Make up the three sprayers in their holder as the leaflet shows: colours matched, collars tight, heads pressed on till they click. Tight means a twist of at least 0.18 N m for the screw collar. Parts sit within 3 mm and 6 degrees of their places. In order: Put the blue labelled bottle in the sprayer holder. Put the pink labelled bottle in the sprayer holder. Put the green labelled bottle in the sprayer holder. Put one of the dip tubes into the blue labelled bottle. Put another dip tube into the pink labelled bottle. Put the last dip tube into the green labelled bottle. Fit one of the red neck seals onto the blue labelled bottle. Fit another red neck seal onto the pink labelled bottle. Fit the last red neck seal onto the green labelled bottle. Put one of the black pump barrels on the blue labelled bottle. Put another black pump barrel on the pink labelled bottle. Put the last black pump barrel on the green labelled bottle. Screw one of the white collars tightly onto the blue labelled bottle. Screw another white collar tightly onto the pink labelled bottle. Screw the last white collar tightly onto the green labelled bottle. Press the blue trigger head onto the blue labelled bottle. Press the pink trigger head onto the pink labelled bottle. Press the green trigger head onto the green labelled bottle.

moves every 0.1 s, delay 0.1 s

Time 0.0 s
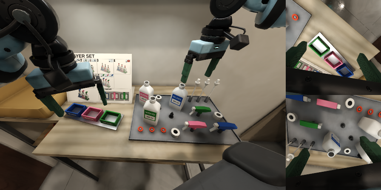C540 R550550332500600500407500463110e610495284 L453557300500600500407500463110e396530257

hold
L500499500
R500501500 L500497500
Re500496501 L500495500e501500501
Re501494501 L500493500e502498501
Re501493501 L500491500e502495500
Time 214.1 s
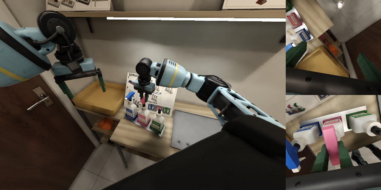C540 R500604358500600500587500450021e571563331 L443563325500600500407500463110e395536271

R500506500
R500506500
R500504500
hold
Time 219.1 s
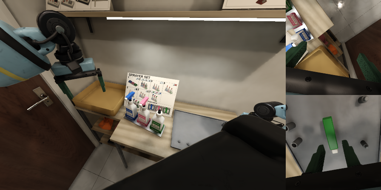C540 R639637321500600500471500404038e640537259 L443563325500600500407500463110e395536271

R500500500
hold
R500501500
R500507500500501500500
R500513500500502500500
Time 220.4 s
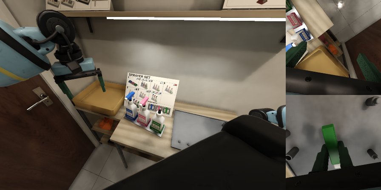C540 R641648321500600500469500405021e640541264 L443563325500600500407500463110e396536271

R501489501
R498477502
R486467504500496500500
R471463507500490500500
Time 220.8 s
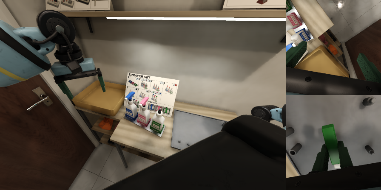C540 R640641321500600500470500405021e640539262 L443563325500600500407500463110e395536271

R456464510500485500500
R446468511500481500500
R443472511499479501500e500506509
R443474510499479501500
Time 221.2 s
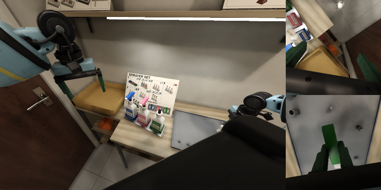C540 R620626326501600500494500400022e640536259 L443563325500600500407500463110e396536271

R442474511500479500500
R442476511500478500500
R441477512500478501500
R441477512500479501500
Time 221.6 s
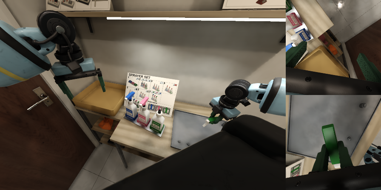C540 R591614331500600500531500405021e638543273 L443563325500600500407500463110e396536271

R442478512500479500500
R441479511499478500500
R439481511499478500500
R439484511500479500500e465520553
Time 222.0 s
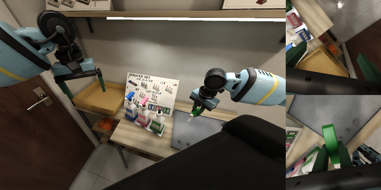C540 R568605336500600500557500418021e632550288 L443563325500600500407500463110e395536271

R439488512500479500500e459516551
R438492512500479500500e454514548
R438498512500482501500
R441501512501485501500
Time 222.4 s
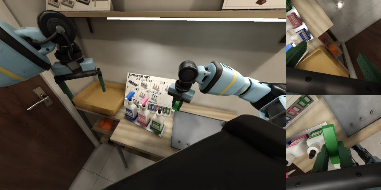C540 R540601341500600500580499440021e614558311 L443563325500600500407500463110e395536272

R456502509501491500500
R472502505500496500500
R487502502
hold
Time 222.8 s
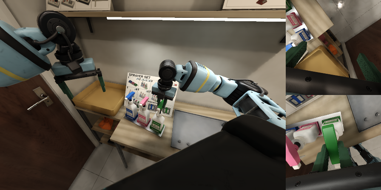C540 R524601344501600500587499450021e597562323 L443563325500600500407500463110e396536271

hold
hold
R500502500
R500504500
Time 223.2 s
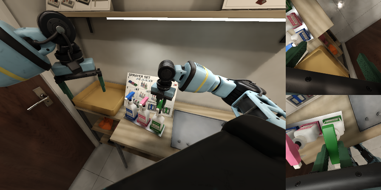C540 R523602344500600500587500450021e596562323 L443563325500600500407500463110e395536271

R500505500
R500505500
R500505500
R500505500
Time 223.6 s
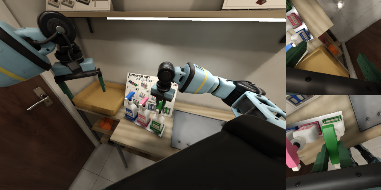C540 R523604344500600500587500450021e596563323 L443563325500600500407500463110e395536271

R500505500
R500506500
hold
hold
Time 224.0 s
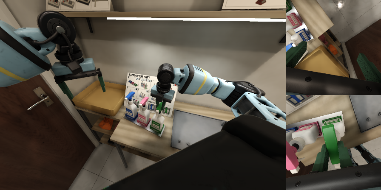C540 R523605345500600500586500450021e596564323 L443563325500600500407500463110e395536272

hold
R500506500
R500510499
R500513499
R501513499
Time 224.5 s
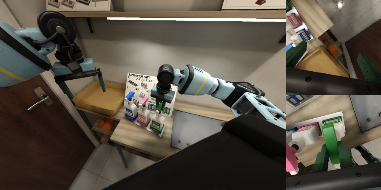C540 R523607345500600500586500450021e596564323 L443563325500600500407500463110e395536272

R501511500
R500510499
R500506499
R500502500
